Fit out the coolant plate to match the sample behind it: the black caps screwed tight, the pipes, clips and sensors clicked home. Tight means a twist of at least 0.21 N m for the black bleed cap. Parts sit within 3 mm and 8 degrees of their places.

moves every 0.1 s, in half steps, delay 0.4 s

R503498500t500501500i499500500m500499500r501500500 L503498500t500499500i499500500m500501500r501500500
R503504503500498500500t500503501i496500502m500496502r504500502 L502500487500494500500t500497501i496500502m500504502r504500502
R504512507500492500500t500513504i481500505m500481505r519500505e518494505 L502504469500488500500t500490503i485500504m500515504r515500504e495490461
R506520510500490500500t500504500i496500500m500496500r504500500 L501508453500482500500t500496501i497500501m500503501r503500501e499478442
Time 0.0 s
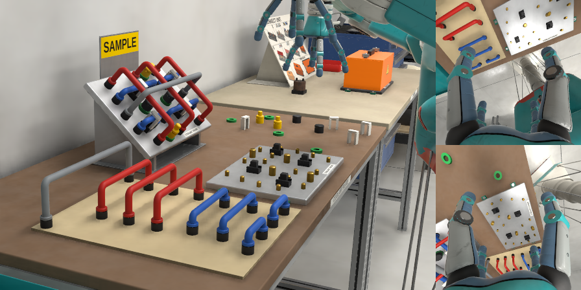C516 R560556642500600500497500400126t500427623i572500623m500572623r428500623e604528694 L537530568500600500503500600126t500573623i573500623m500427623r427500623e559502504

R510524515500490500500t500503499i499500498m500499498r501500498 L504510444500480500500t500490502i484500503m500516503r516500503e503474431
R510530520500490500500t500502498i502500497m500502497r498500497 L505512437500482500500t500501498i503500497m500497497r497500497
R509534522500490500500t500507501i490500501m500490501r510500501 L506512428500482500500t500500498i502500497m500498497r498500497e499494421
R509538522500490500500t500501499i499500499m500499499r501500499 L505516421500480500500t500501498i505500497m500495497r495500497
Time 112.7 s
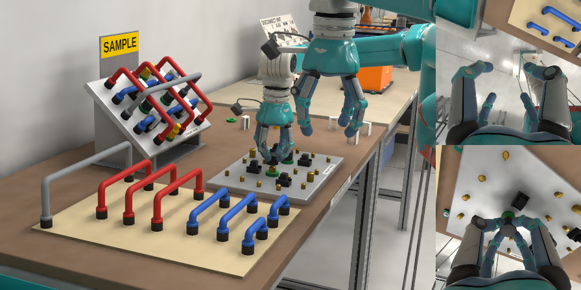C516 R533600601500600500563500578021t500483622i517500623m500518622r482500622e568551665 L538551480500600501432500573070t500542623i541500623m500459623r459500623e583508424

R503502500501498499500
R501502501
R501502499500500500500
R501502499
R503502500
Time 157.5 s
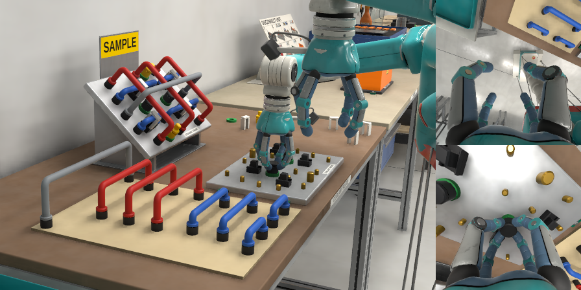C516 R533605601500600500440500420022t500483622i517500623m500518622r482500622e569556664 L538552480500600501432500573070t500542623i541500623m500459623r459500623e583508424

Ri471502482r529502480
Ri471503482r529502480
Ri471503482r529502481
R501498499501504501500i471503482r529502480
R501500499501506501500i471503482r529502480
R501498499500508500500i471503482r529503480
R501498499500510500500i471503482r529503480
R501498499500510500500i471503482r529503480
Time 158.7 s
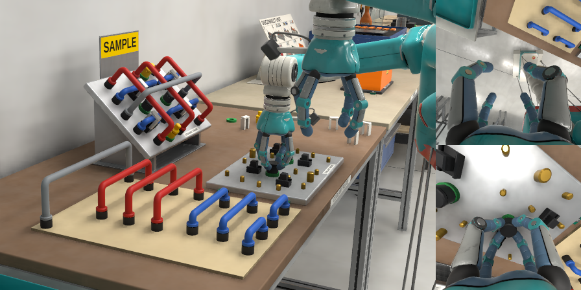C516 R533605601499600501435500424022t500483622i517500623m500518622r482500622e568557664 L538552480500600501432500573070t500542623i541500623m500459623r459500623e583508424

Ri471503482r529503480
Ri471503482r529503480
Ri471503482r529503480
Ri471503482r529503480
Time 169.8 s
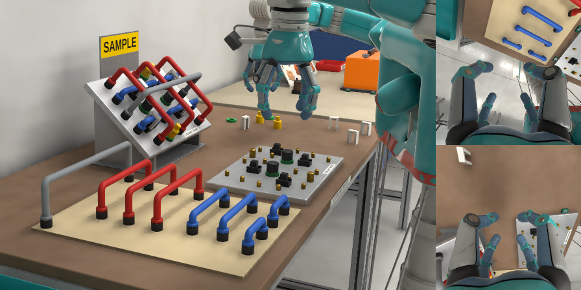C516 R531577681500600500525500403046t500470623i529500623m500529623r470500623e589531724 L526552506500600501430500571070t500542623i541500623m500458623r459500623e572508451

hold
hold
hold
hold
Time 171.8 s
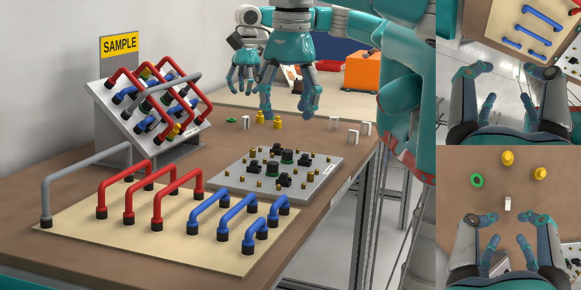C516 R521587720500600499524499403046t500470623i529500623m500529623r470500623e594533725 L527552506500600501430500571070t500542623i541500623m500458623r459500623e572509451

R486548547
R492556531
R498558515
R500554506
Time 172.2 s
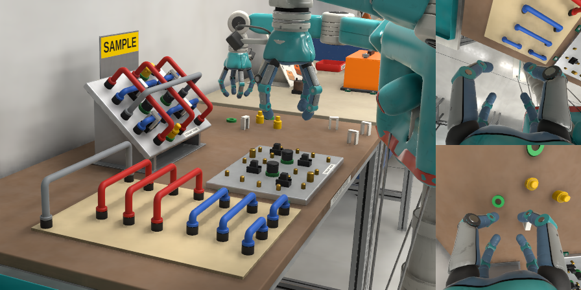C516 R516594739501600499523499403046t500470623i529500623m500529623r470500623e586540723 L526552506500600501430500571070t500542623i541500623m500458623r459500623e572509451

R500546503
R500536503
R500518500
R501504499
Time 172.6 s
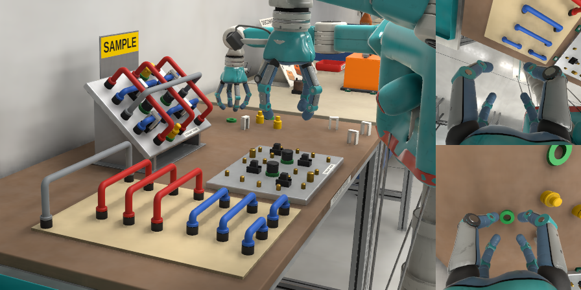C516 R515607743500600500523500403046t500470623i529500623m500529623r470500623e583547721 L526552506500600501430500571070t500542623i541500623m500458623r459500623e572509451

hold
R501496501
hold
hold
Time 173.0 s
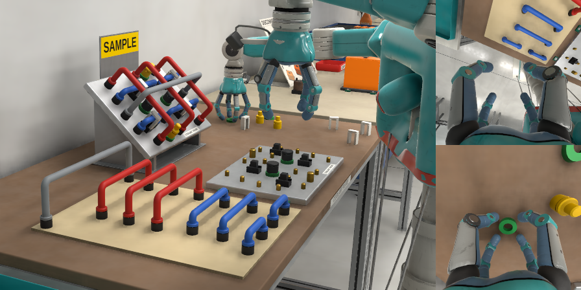C516 R514612743500600500523500403046t500470623i529500623m500529623r470500623e582550720 L526552506500600501430500571070t500542623i541500623m500458623r459500623e572509451

R500498500
R499502499
R499504499
R500502500
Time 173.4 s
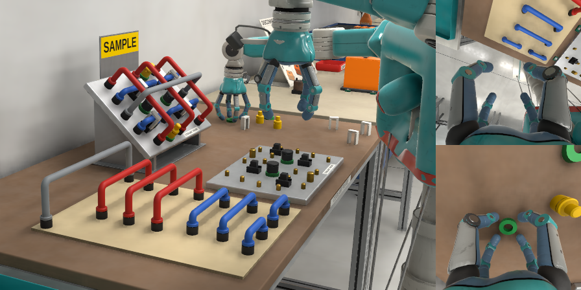C516 R514612744500600500523500403046t500470623i529500623m500529623r470500623e582550720 L526552506500600501430500571070t500542623i541500623m500458623r459500623e572509451

hold
hold
Rt500505500i496500500m500496500r504500500
Rt500513500i488500500m500489500r511500500
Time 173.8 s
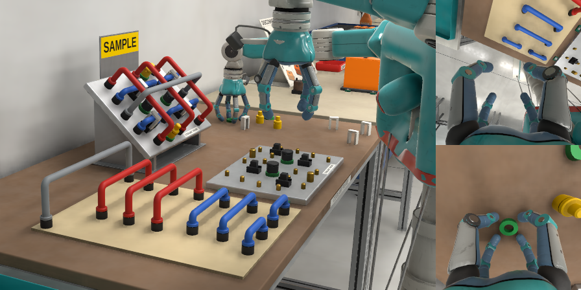C516 R514613744500600500523500403046t500470623i529500623m500529623r470500623e582550720 L526552506500600501430500571070t500542623i541500623m500458623r459500623e572509451

Ri488500500m500489500r511500500
Rt500502499i497500499m500498499r502500499
Rt500506498i491500497m500491497r509500497
Rt500509495i487500494m500486494r513500494
Rt500511495i485500493m500485494r515500494
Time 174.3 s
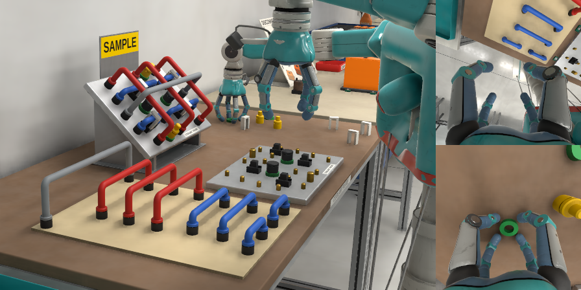C516 R514614744500600500523500403038t500475623i526500623m500526623r473500623e582550720 L526552506500600501430500571070t500542623i541500623m500458623r459500623e572509451

Rt500508496i489500495m500488495r511500495
Rt500506498i491500497m500491497r508500497
hold
Ri491500496m500490496
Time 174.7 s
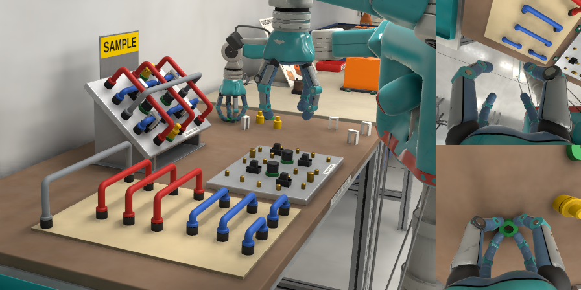C516 R514614744500600500523500403025t500481623i519500622m500520622r480500622e582550720 L526552506500600501430500571070t500542623i541500623m500458623r459500623e572509451

R501494501
R501480501
R501462501e504476504
R501448499500498500500
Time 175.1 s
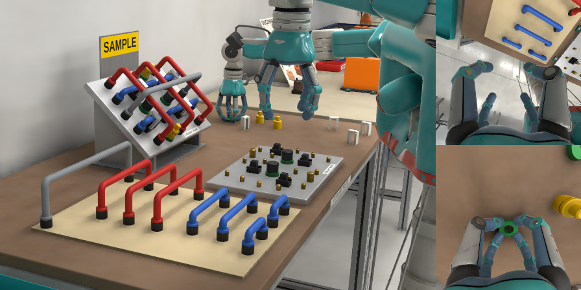C516 R514614744500600500523500403025t500481623i519500623m500520623r480500622e582550720 L526552506500600501430500571070t500542623i541500623m500458623r459500623e572509451

R503442497
R505440490500498500500
R509442476
R514456456500498500500
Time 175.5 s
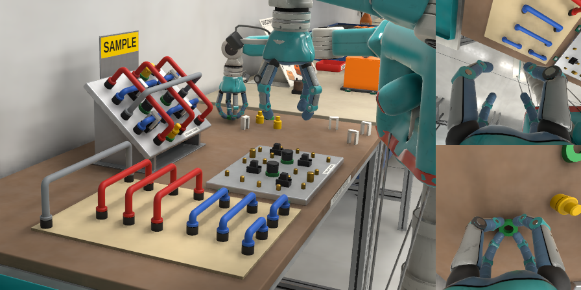C516 R514610744500600500523500403025t500481623i519500622m500520622r480500622e582548720 L526552506500600501430500571070t500542623i541500623m500458623r459500623e572509451

R522472438
R527484428499498501500
R530492423499498501500t500507497r510500496
R533494417
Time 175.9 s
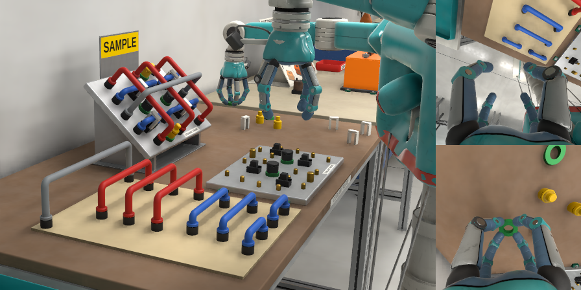C516 R515598741500600500524500403025t500481623i519500622m500520622r480500622e585542722 L526552506500600501430500571070t500542623i541500623m500458623r459500623e572508451

R534494414499498499500
R531496411499496499500
R531500408t500506497r509500497
R531498408500498500500e503490500
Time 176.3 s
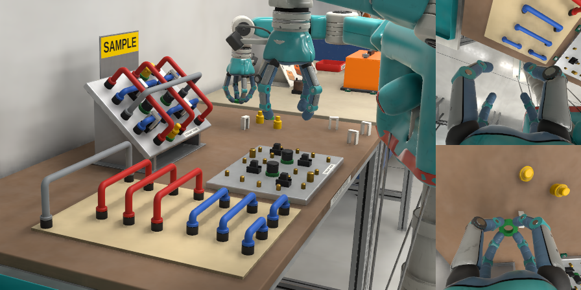C516 R520595724500600500526500403025t500481623i519500622m500520622r480500622e594537725 L526552506500600501430500571070t500542623i541500623m500458623r459500623e572508451

R531496406
R526496405499498501500t500507497r510500496
R520496405
R510496406499498499500
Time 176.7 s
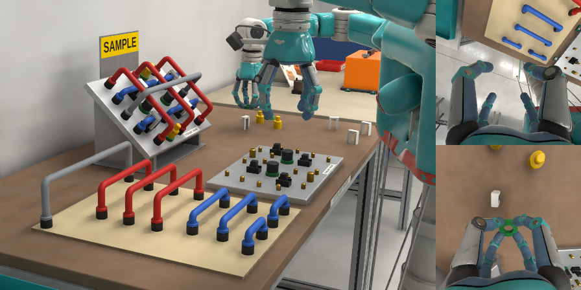C516 R527595705500600500528500404025t500481623i519500622m500520622r480500622e596535726 L526552506500600501430500571070t500542623i541500623m500458623r459500623e572508451

R501496408499496499500
R494496412
R491496412500498500500
R488496411500498500500
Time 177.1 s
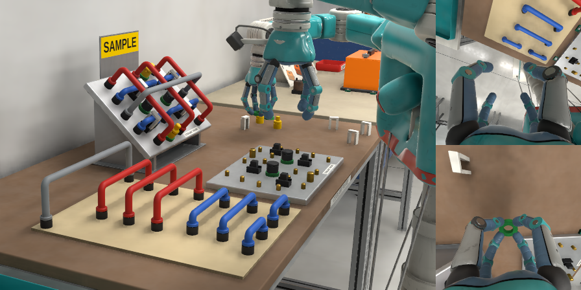C516 R531595684499600500529500404025t500481623i519500622m500520622r480500623e590539724 L527552506500600501430500571070t500542623i541500623m500458623r459500623e572508451

R487498413
R485498417500498500500
R488500423
R487498428499498501500
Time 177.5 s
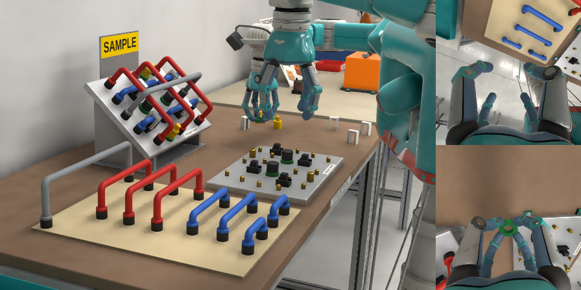C516 R530595668500600500531500405025t500481623i519500622m500520622r480500623e580545720 L526552506500600501430500571070t500542623i541500623m500458623r459500623e572508451

R490500434499498501500
R492506440500498500500t500506498i492500497r509500496
R495516449500498500500
R496526469
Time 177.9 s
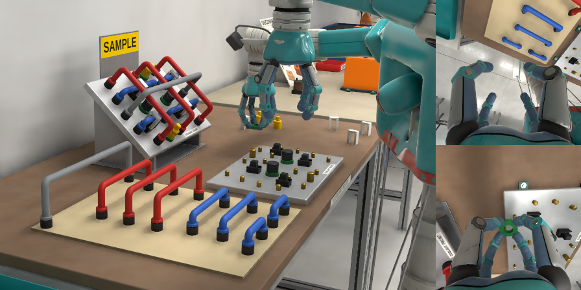C516 R526595648500600500532500405025t500481623i519500622m500520622r480500623e564552707 L526552506500600501430500571070t500542623i541500623m500458623r459500623e572508451

R499530490500498500500
R500520500
R501506501
hold
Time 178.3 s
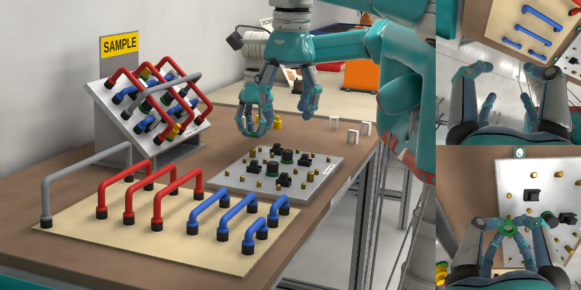C516 R524598636500600500534500406025t500481623i519500622m500520622r480500622e558556699 L526552506500600501430500571070t500542623i541500623m500458623r459500623e572508451

hold
hold
R501498499
R503500500
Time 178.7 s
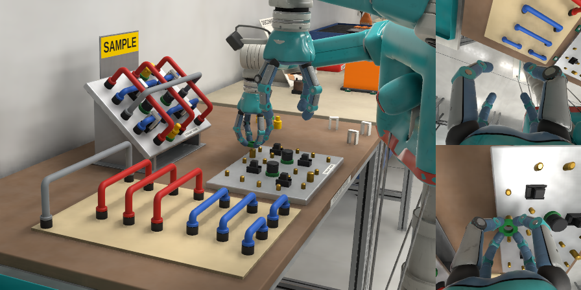C516 R524602635500600500534500406025t500481623i519500622m500520622r480500622e558557699 L526552506500600501430500571070t500542623i541500623m500458623r459500623e572508451

R503504500
R503504500
R503506500
R501506501
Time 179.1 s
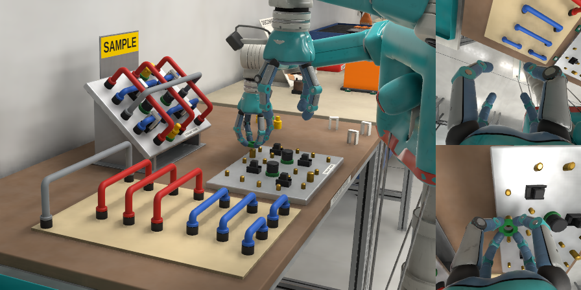C516 R524602635500600500534500406025t500481623i519500622m500520622r480500622e558557699 L526552506500600501430500571070t500542623i541500623m500458623r459500623e572508451

R500506500
R500506500
R503506500
R503504500
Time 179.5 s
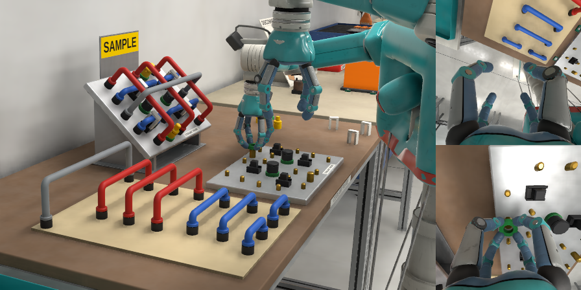C516 R524604635500600500534500406025t500481623i519500622m500520622r480500622e558558699 L526552506500600501430500571070t500542623i541500623m500458623r459500623e572508451

R503504500
R503506500
R503506500
R503506500
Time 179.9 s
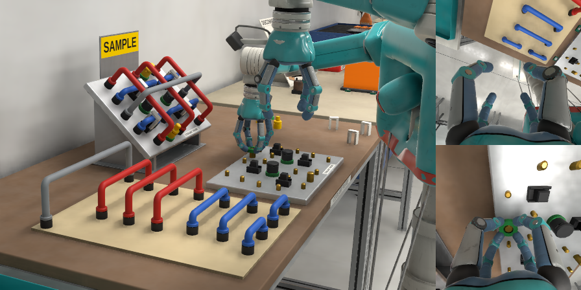C516 R524606636500600500534500406025t500481623i519500622m500520622r480500622e559559699 L526552506500600501430500571070t500542623i541500623m500458623r459500623e572508451

R503506500
R503504500
R501502501
R501502501
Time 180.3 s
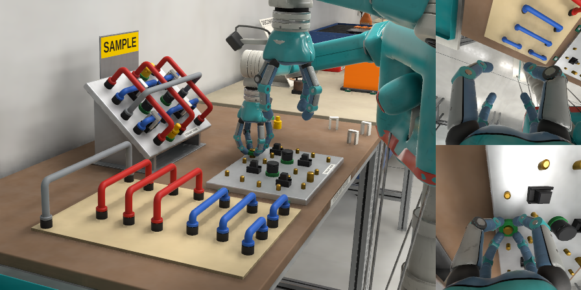C516 R524608635500600500534500406025t500481623i519500622m500520622r480500622e559560699 L526552506500600501430500571070t500542623i541500623m500458623r459500623e572508451

Rt500508496i491500496m500489495r511500495
Rt500509496i489500496m500487495r512500495
Ri488500495m500486494r514500494
Rt500509496
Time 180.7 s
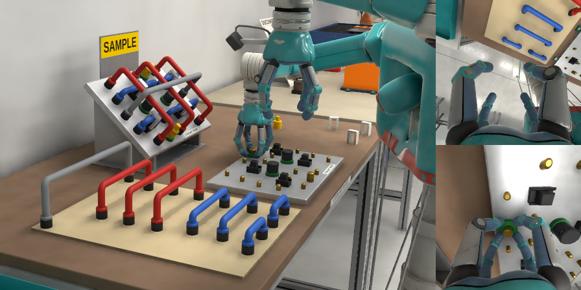C516 R524609635500600500534500406025t500481623i519500622m500520622r480500622e559561699 L526552506500600501430500571070t500542623i541500623m500458623r459500623e572508451

hold
hold
hold
hold
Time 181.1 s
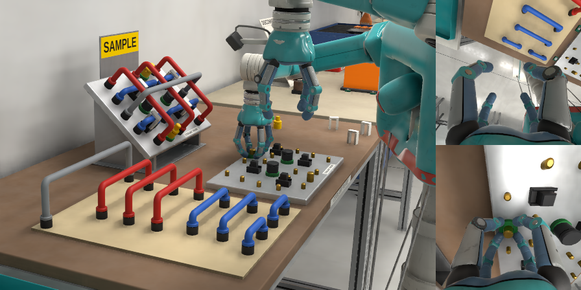C516 R524610636500600500534500406025t500482623i519500623m500520622r480500622e559561699 L526552506500600501430500571070t500542623i541500623m500458623r459500623e572508451

Rt500506497i493500497m500491496r508500496
Rt500501500i499500500m500498500r502500500
Rt500499500i501500500m500501500r499500500
Rt500497500i503500500m500502500r498500500
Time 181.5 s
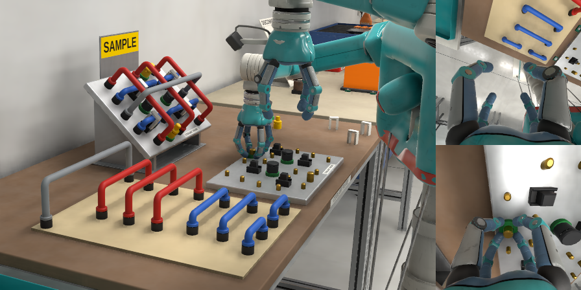C516 R524610636500600500534500406025t500482623i519500622m500520622r481500622e559561699 L526552506500600501430500571070t500542623i541500623m500458623r459500623e572508451

Rt500496500i504500500m500504500r497500500
Rt500493500i507500500m500506500r494500500
Rt500491500i507500500m500509500r491500500
Rt500491500i507500500m500509500
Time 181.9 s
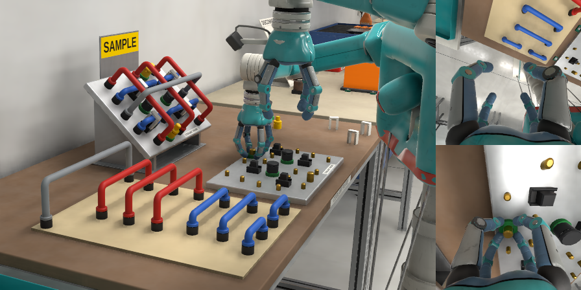C516 R524610636500600500534500406027t500480623i520500623m500521623r479500623e559561699 L526552506500600501430500571070t500542623i541500623m500458623r459500623e572508451

Rt500493500m500508500
Rm500506501r496500501
Rt500499500i499500500m500501500r499500500
Rt500506499i493500499m500493499r506500499
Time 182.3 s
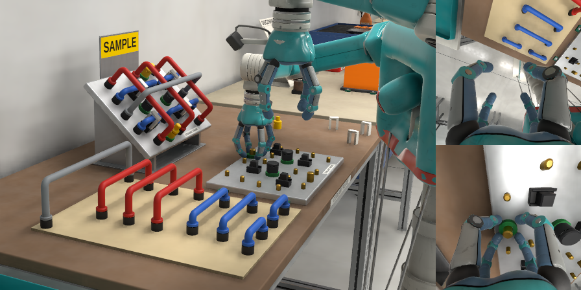C516 R524610636500600500534500406041t500473623i526500623m500527623r473500622e559561699 L526552506500600501430500571070t500542623i541500623m500458623r459500623e572508451

Rt500510497i487500496m500486496r513500496
Rt500511497i486500495m500484495r515500495
Rt500498501i505500501m500502501r497500501
R501490499i510500503m500507503r492500503
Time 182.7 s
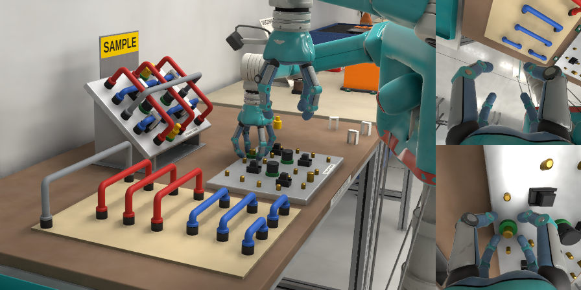C516 R524610636500600500534500406051t500468623i529500623m500532623r470500623e559561699 L526552506500600501430500571070t500542623i541500623m500458623r459500623e572508451

R503474500i512500504m500510504r491500504
R503458500i506500502m500504502r495500502
R501450501i502500500r499500500
R501446504
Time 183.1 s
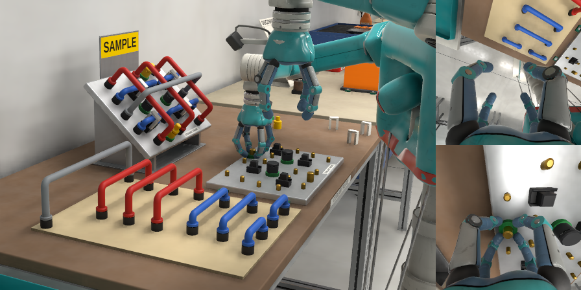C516 R524610636500600500534500406030t500477621i519500620m500521620r479500620e559561699 L526552506500600501430500571070t500542623i541500623m500458623r459500623e572508451

R502442517i499500500
R505448533500504500500
R508466554500506500500
R511484570500506500500
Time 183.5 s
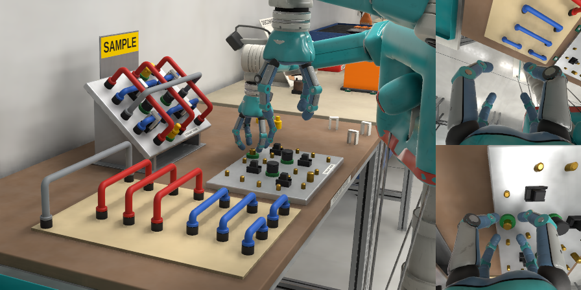C516 R524602636500600500534500406044t500471623i529500623m500529624r471500623e558556699 L526552506500600501430500571070t500542623i541500623m500458623r459500623e572508451

R509494577500506500500
R508496578500508500500
R508496581500508500500
R510496584500506500500
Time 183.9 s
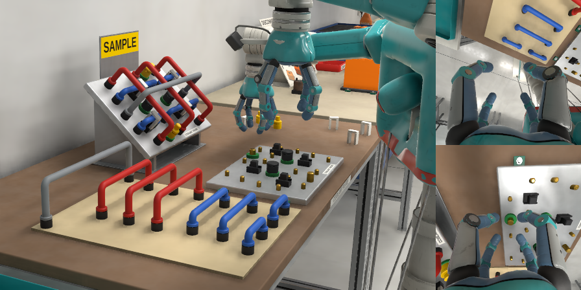C516 R525593644500600500531500405044t500471623i529500623m500529624r471500623e564551707 L526552506500600501430500571070t500542623i541500623m500458623r459500623e572508451

R510494587501506501500
R510492590501508501500
R510494590500508500500
R511498591500508500500
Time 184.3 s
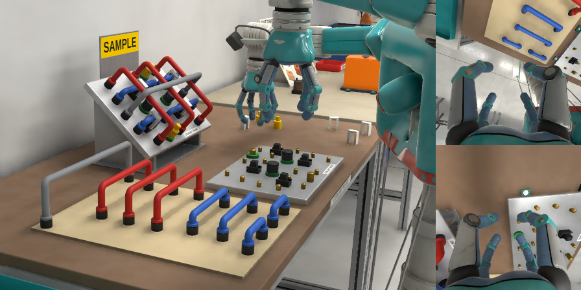C516 R527593659500600500527500404044t500471623i529500623m500529624r471500623e573548715 L526552506500600501430500571070t500542623i541500623m500458623r459500623e572508451

R510500593500508500500
R510500593500506500500
R511498591500506500500
R513496590500508500500
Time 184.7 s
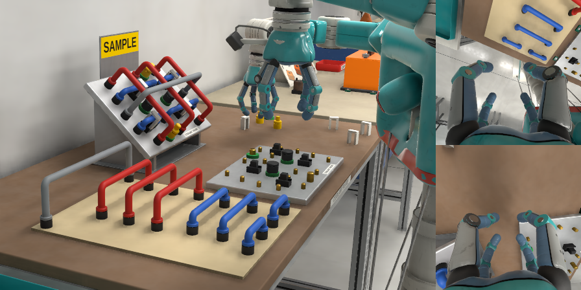C516 R529593681500600500521500402044t500471623i529500623m500529624r471500623e590539724 L526552506500600501430500571070t500542623i541500623m500458623r459500623e572508451

R513496590501508501500
R510498590501506501500
R510498587500506500500
R510496587500508500500
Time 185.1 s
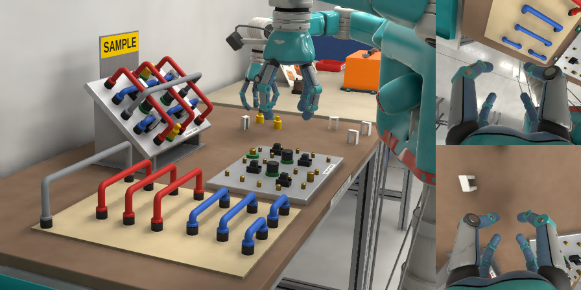C516 R532593701500600500516500401044t500471623i529500623m500529624r471500623e601532727 L526552506500600501430500571070t500542623i541500623m500458623r459500623e572508451

R510496584501508499500
R509498580501506499500
R509502577500506500500
R507512568
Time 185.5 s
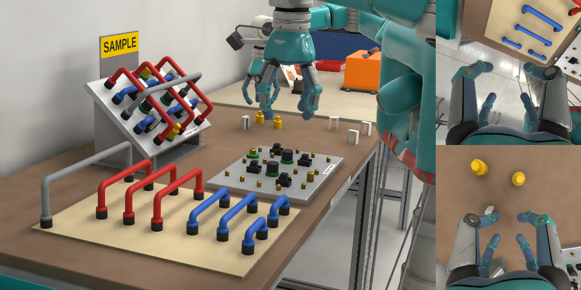C516 R534593717499600500512500401044t500471623i529500623m500529624r471500623e605528727 L526552506500600501430500571070t500542623i541500623m500458623r459500623e572508451

R505530549501502501500
R502544530
R502550514
R502548506
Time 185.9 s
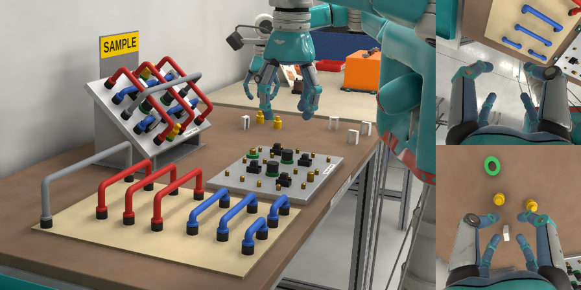C516 R536593735500600500507500400044t500471623i529500623m500529624r471500623e607526727 L526552506500600501430500571070t500542623i541500623m500458623r459500623e572508451

R501542501
R500530500
R500514497
hold
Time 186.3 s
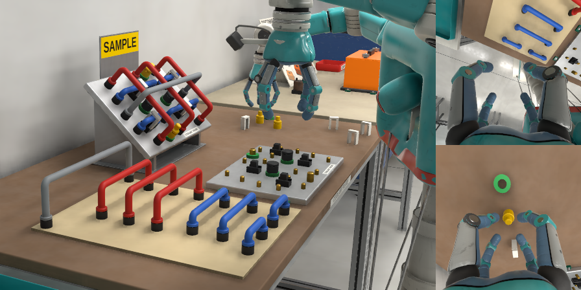C516 R536602742499600500506500400044t500471623i529500623m500529624r471500623e606531728 L526552506500600501430500571070t500542623i541500623m500458623r459500623e572508451

R501496499
hold
hold
R501500499
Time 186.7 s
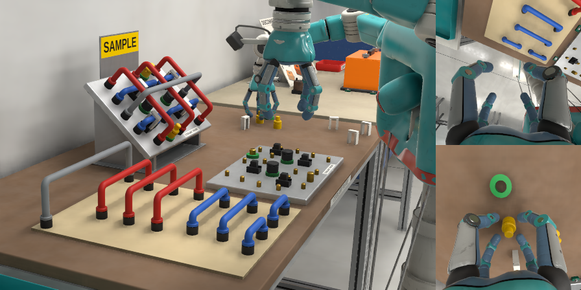C516 R536610743499600500506500400044t500471623i529500623m500529624r471500623e605535728 L526552506500600501430500571070t500542623i541500623m500458623r459500623e572508451

R501504499t500503500i495500499m500495499r504500500e494498500
Rt500504500i494500499m500494499
Rt500504500i495500500m500494500r504500500
Rt500504500i496500500m500495500r504500500
Rt500504500i496500500m500495500r504500500
Rt500504500i495500500m500495500r504500500
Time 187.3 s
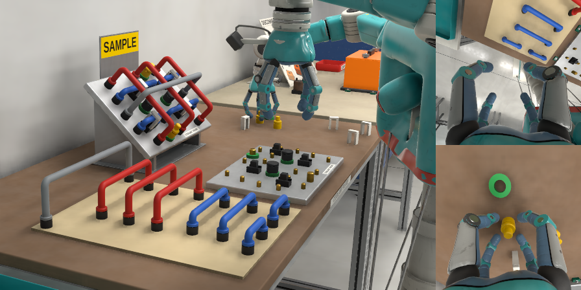C516 R537610742499600500506500400043t500472623i528500623m500528623r472500623e605535728 L526552506500600501430500571070t500542623i541500623m500458623r459500623e572508451

Rt500504500i495500500m500495500r505500500
Rt500504500i496500500m500495500r505500500
Rt500504500i495500500m500495500r505500500
Rt500504500i495500500m500495500r505500500
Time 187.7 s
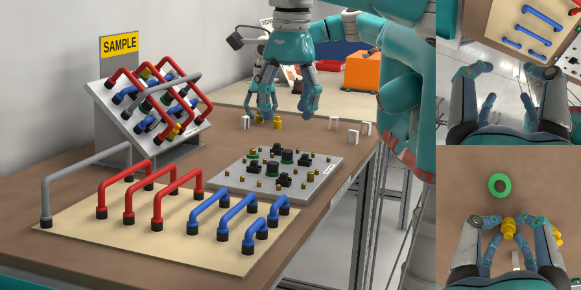C516 R536611742499600500506500400030t500477623i522500623m500521623r477500623e605535728 L526552506500600501430500571070t500542623i541500623m500458623r459500623e572508451

Rt500501500i499500500m500498499r501500500
Rt500510495i485500492m500484491r515500492
Rt500519489i473500482m500472481r528500482
Rt500525483i466500473m500465472r535500473
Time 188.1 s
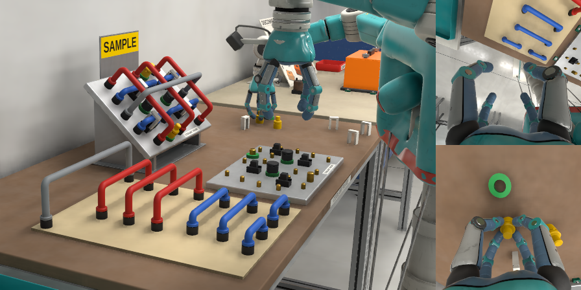C516 R536610742499600500506500400022t500482623i517500624m500517624r482500624e605535728 L526552506500600501430500571070t500542623i541500623m500458623r459500623e572508451

Rt500524484i467500474m500466474r533500475
R501494499
R501480499t500523485i468500476
R503462500
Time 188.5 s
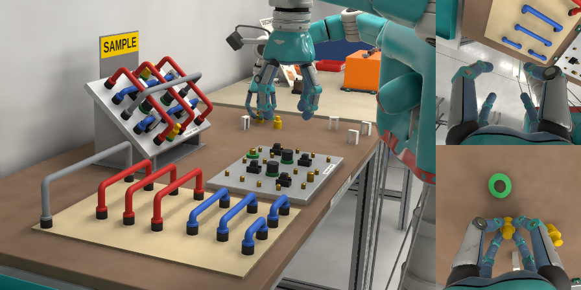C516 R536611742499600500506500400018t500483622i515500622m500515622r484500622e605535728 L526552506500600501430500571070t500542623i541500623m500458623r459500623e572508451

R501448501
R500442500
R500440494
R500442482499498499500
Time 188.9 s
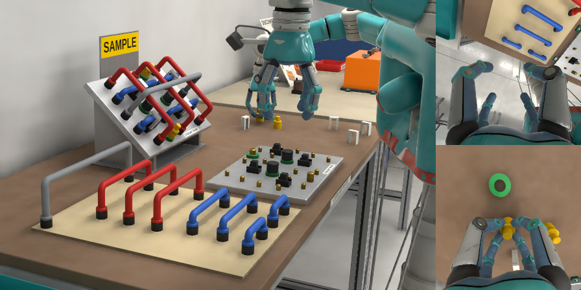C516 R537607742499600500506500400017t500484622i515500622m500515622r484500622e605533728 L526552506500600501430500571070t500542623i541500623m500458623r459500623e572508451

R498454459499494499500
R495472437500494500500
R495486425500494500500
R492492419500494500500
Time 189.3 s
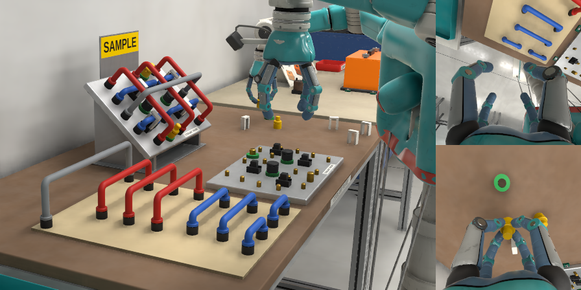C516 R536595741499600500506500400017t500484622i515500622m500515622r484500622e607527727 L526552506500600501430500571070t500542623i541500623m500458623r459500623e572508451

R491496412500492500500
R491496409500492500500
R490496407500494500500
R489496406499494499500
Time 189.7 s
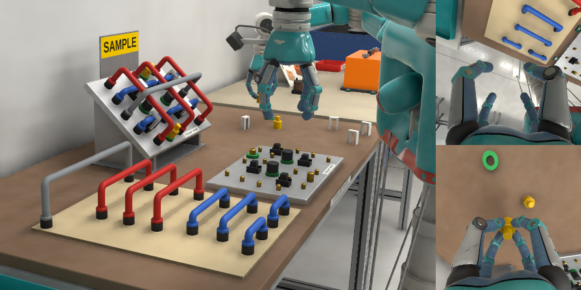C516 R535592728500600500510500401017t500484622i515500622m500515622r484500622e607525727 L526552506500600501430500571070t500542623i541500623m500458623r459500623e572508451

R489496406499494499500
R490496404500492500500
R493496405500492500500
R493496405499494501500e447530483
